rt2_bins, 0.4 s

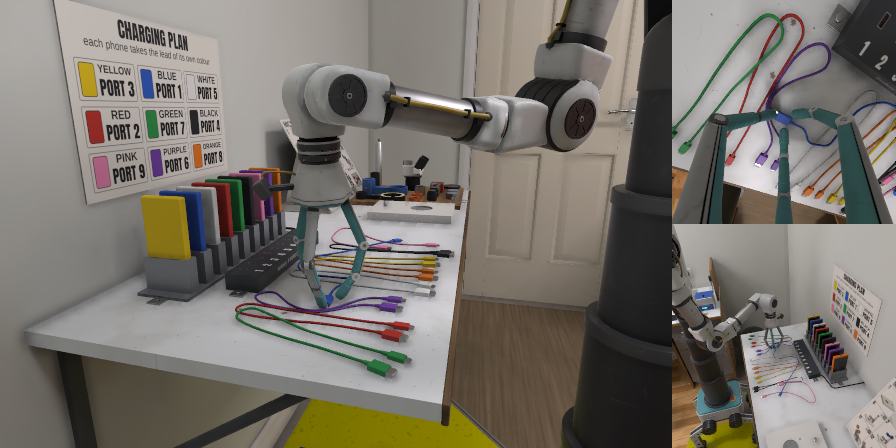R 420 -23 18, 0 -7 -100, -2 -100 7, 27, tips 0 -20 199, 17 10 199, -17 10 200. Base. Camera 214 562 286, 30 -92 -25, -95 -30 -2

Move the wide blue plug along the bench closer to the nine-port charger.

0 128 129 126 128 128 128 214 128 127 128 128 128 128 128 128 128 128 128 128
